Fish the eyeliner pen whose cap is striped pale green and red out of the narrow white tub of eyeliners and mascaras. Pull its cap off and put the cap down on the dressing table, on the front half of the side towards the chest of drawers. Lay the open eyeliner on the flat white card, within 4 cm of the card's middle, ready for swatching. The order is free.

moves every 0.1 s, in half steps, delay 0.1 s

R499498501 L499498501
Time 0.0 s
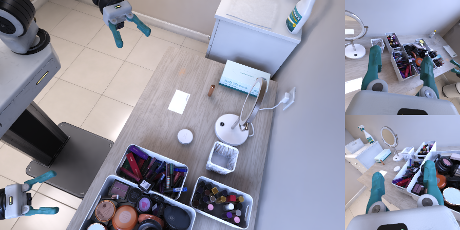C561 R437640274596508526525513404072e337576252 L482597362558530424422493437072e387538394

R510498505499500501500e500506497 L511510485507504502500
R527498506495500507500e499516493 L529526461517512504496
R545498511494500511500e512516489 L548544436525520507500
R556498515491500514500e529504490 L556554424529524509485
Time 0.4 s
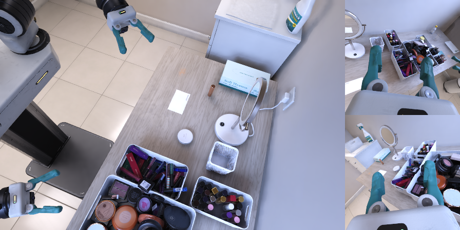C561 R440640275596511526525512404072e337577251 L486601357554536424419495441068e391538394

R560496522489498515500 L557560420532526509500
R559492528489498515500 L553560421534524508487
R555488534491500516500 L547562421532524506500
R551488540491500516500 L543566419532524506488
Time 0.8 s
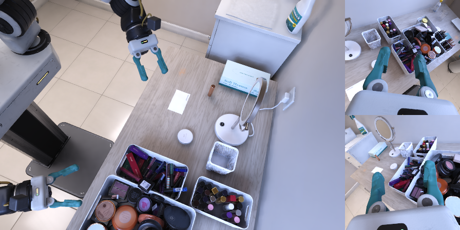C561 R452639279594522526525508404072e345576250 L497612342538555426411501455043e408542390

R547488544489500515500 L542572420534524508500
R545486548489500515500 L539576420534526508488
R539486551489500515500 L535578421534526508500
R534486553489500515500 L530578422534524508500
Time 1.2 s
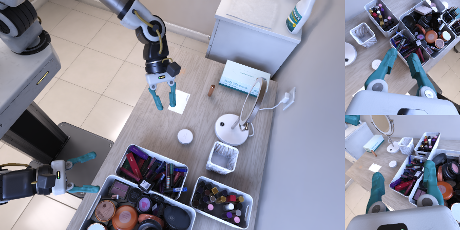C561 R462637287591533525525504403072e359567254 L505627325522572434404504473019e425551381

R525488553491500514500 L526580424532524506500
R517488549492500512500 L524580425532524506500
R512490540494498508500 L521572433529522506500
R509490535495498507500 L518560442525518504503
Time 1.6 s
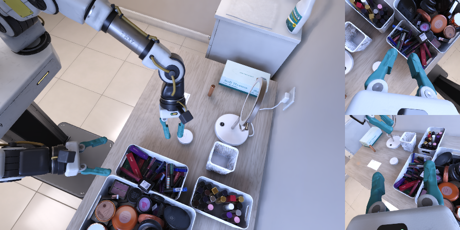C561 R467635297588543523525501403072e369557266 L511643310507586449401502490019e437568367

R506492522497500505500 L511540461515512502503
R502494511 L503520482508506501503
L499502499501502499503
R497498503 L497498503500500500495
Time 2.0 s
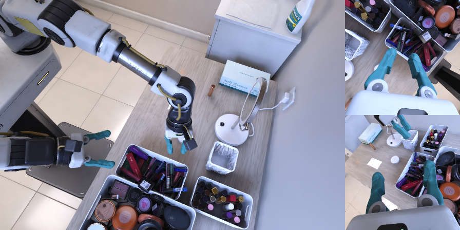C561 R468634300586546522525500403072e372553271 L513650304502591458400501498022e442584359

hold
hold
L499498501499500499505
hold
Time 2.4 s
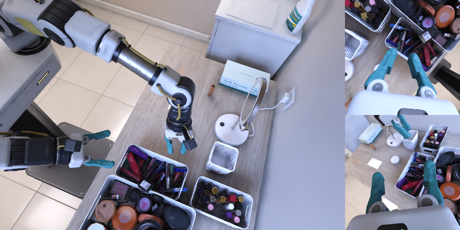C561 R468634300586546522525500403072e372553271 L513650304502591458400501498017e442584359

hold
hold
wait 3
R497496503 L496498504
L496496504
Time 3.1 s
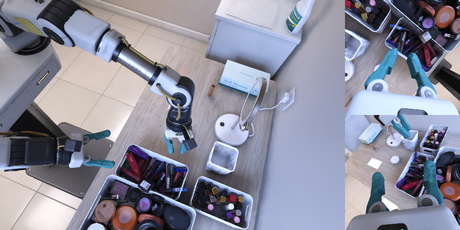C561 R468634300586546522525500403072e372553271 L513650304502591458400501498017e442584359

hold
hold
hold
L497500503
R497506503e503508500 L497506503e501512499
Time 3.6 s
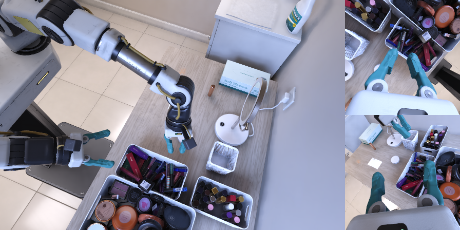C561 R468634300586546522525500403072e372553271 L513650304502591458400501498017e442583359

R497518503e503520500 L497516503e501524499
R497532503e503534500 L499532501e501540499
R499542501e504544499 L499544501e503548500
R499554501e509552495 L499556501e504556499
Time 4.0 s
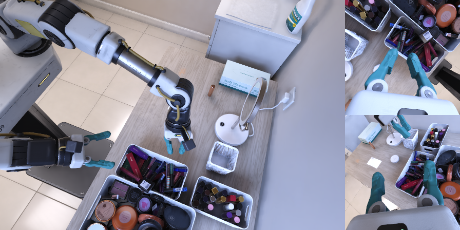C561 R468638301586545522525500403072e372556272 L513653304502591458400501498017e442587359

R499556501e509554495 L497554503e503554500
R499550501e506552498 L497548503e501552499
R499544501e501548499 L497544503e501552499
R497542503e501548499 L496544501e501552499
